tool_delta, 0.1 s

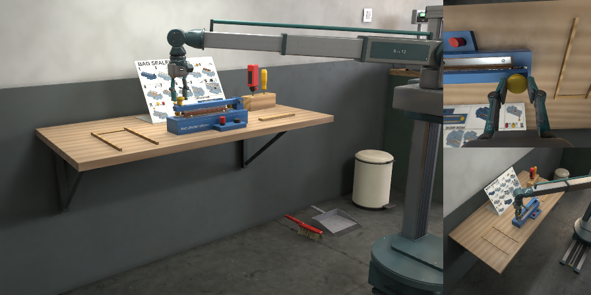R -171 264 1673, 0 100 0, -82 0 -58, 37. Base. Camera 1227, 0 27 96, 100 1 0

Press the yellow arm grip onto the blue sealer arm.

R500500505500500500490 B500500500
